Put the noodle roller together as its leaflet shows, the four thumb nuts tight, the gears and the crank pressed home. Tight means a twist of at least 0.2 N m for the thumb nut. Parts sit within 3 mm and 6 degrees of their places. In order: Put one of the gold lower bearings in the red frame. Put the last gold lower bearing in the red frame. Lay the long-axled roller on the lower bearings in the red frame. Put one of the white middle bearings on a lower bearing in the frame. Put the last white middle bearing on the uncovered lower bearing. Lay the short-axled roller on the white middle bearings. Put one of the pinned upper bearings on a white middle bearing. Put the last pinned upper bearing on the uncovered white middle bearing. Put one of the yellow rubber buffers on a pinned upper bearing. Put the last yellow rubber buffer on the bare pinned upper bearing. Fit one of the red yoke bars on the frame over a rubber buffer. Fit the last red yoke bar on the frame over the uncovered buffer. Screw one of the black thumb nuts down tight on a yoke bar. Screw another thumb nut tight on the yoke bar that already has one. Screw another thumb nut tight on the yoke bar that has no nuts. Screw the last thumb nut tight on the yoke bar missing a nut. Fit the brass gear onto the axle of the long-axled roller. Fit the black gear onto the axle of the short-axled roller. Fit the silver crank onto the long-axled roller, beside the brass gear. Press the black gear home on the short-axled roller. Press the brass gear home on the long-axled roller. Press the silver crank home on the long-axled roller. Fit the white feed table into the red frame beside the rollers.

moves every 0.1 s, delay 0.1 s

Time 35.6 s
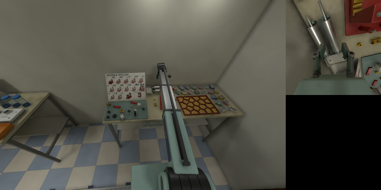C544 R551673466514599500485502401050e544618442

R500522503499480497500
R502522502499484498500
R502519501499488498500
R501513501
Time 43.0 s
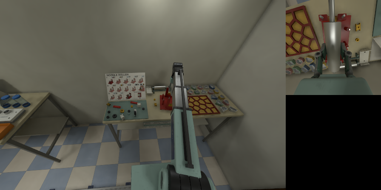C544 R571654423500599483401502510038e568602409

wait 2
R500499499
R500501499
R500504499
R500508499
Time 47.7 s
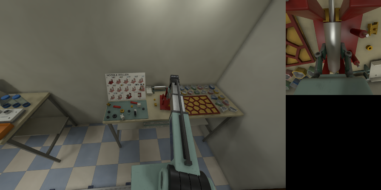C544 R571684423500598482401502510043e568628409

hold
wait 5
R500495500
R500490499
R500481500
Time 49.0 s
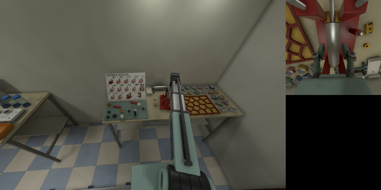C544 R571675423500598482401502510052e568619408

R487452499501509499489
R476455497502515499500
R466463494502519498500
R458476493502522498500
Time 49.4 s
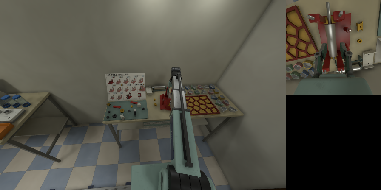C544 R568662423499599483402502518040e565609407

R452489493502524498500
R449498492502525498500
R448502492502526498500
R448503492502526498500
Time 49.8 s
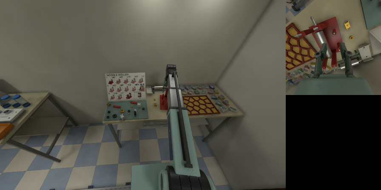C544 R552657420498599487410504544040e551604402

R448503493503525498500
R448503493503525498500
R448503493503525498500
R448503493502526498500
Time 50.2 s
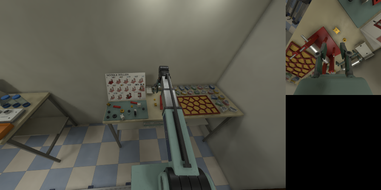C544 R538658418497599490424505564040e540605399

R449504492502526498500
R449506492502526498500
R448510492503525498500
R446518493503525498500
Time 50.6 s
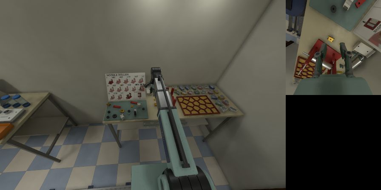C544 R522659416498600493445505583040e526606395

R445525492502525498500
R445530491502525498500
R447532491502525498500
R454532491502522498500
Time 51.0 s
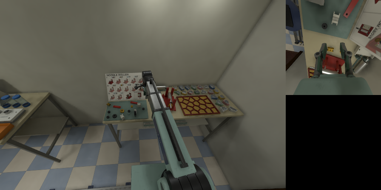C544 R505665414499600496469503595040e511611391

R464531493502518499500
R475528495502512499500
R484523498501508500500
R491516499
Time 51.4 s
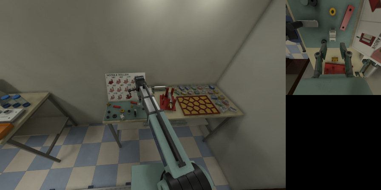C544 R492675411500600498490502599040e500619387

hold
hold
hold
hold
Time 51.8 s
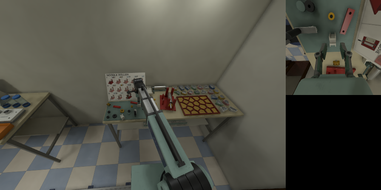C544 R490679411500600499493501600040e498623387

R500503500
R500506499
R500511498
R500516497
R500520497
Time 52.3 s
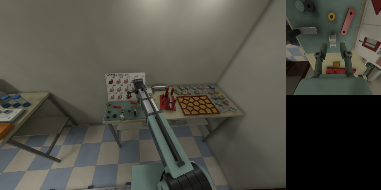C544 R490681411500600499493501600040e498624387

R500523498
R499522499
R499520499
R499515499
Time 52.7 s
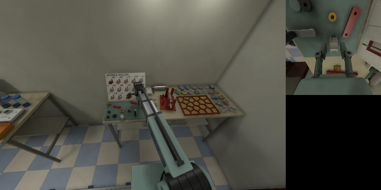C544 R490688410500600499493501600040e498630386

R500511500
R500507500
hold
hold
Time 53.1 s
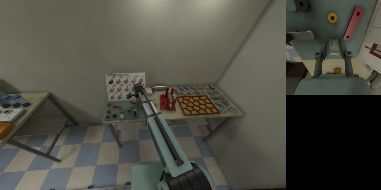C544 R490692410500600499493501600040e498633386

hold
R500500500500501500473
hold
hold
R500500500500500500500
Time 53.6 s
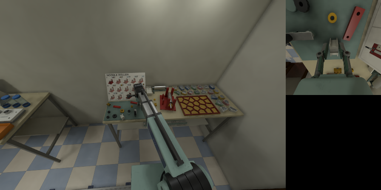C544 R490692410500600499494501600024e498633386

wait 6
R501494500
R501486500
R501475500
R503467500
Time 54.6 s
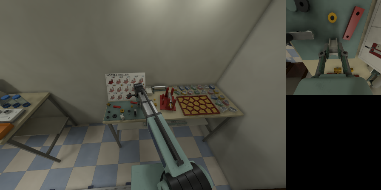C544 R490689410500600499494501600023e498631386

R514462500500501500500
R528461500500502500500
R540461499500503500500
R546461498500503500500
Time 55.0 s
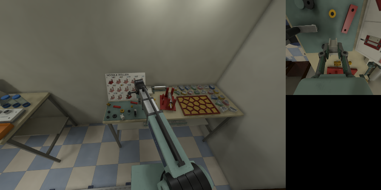C544 R493680410500600499495501600023e501623386

R548461497500503500500
R550461497500503500500
R550461497500503499500
R551462498500503499500
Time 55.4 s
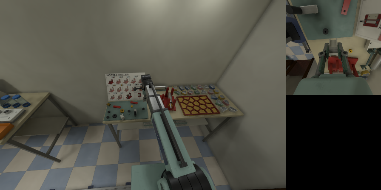C544 R508667409499600499498501600023e513613385

R551464498500503499500
R552467497499504500500
R554473495499504500500
R557480491499504500500
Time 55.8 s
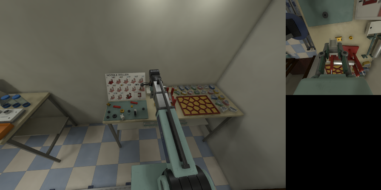C544 R524656409500600499501501600023e527603384

R559485490500504499500
R561488489500504499500
R561489489500504499500
R561489489500504499500
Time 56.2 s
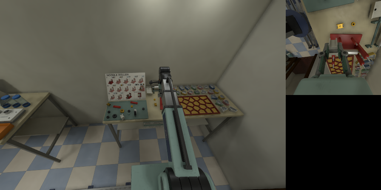C544 R544650406500600498506502600023e546598381

R560492491
R557497494500503500500
R544506498
R529513501
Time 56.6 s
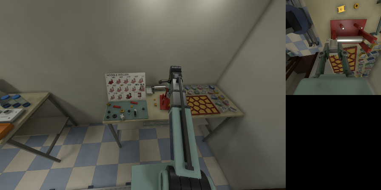C544 R561647403500600499509501600023e558596379

R515517502
R506516501500500499500
R502513501
R500511500
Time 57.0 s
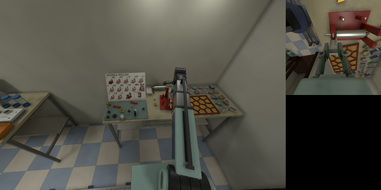C544 R568652404499600498511502599023e564600379

hold
hold
R500501500
hold
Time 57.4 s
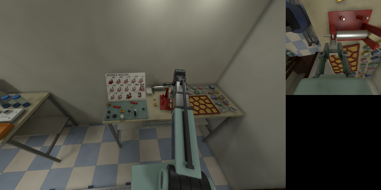C544 R568654404500600498510502599023e564602379

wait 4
R501501500
hold
R502502500
R501503500
R500504500
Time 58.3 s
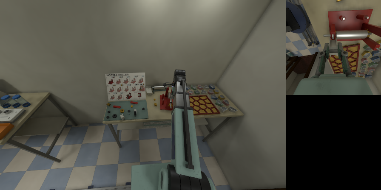C544 R568655404500600498510502599023e564602379

R500505500
R500505500
R500508500
R500511500
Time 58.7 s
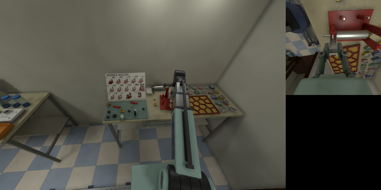C544 R568656404500600498511502599023e564604379

R500516499
R500519499
R500522500
R500524500
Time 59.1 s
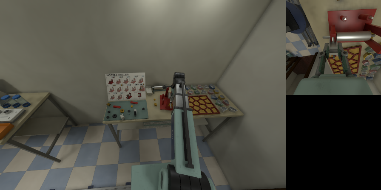C544 R568662403500600498511502599023e564609379

R499525500
R499524500
R500523500
R500520500
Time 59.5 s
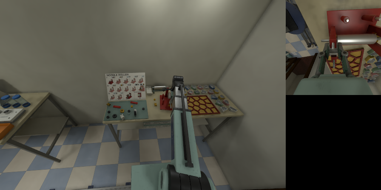C544 R568669404500600498510502599023e564614379

R500515500
R500510500
R500506500
hold
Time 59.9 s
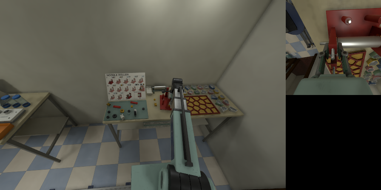C544 R568674404500600498510502599023e564618379

R500502500
hold
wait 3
R500501500500500500514
hold
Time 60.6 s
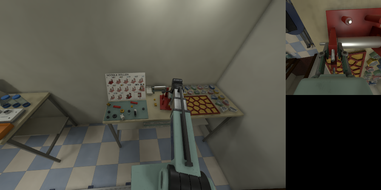C544 R568674404500600499511501599023e564619379

hold
hold
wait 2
R500496500
R501490500
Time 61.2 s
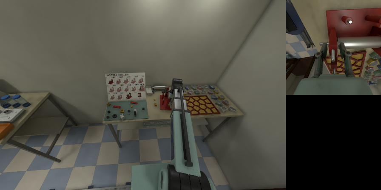C544 R568674404500600499511501599037e564619379

R501481500
R501474499
R500467499
R499461500
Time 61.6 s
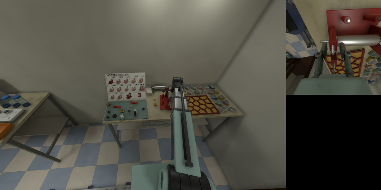C544 R569669403500600499511501599038e564613379

R497458500500499500500
R494460500500497500504
R483470496499491500500
R472481493499484500500
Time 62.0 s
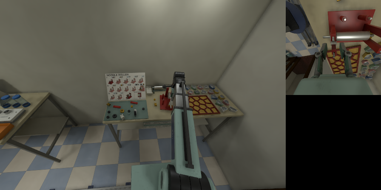C544 R567656403500600499509501600039e563603379

R462490491500478500500
R457494490500476500500
R457497489500475500500
R457499488500475500500
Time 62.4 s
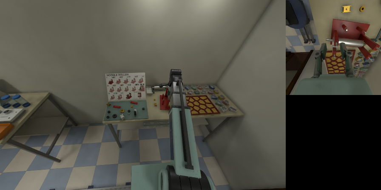C544 R556652401501600499487501599042e552600376

R457502488500475500503
R456505488500475501500
R456507489500475501500
R455508489500475501496
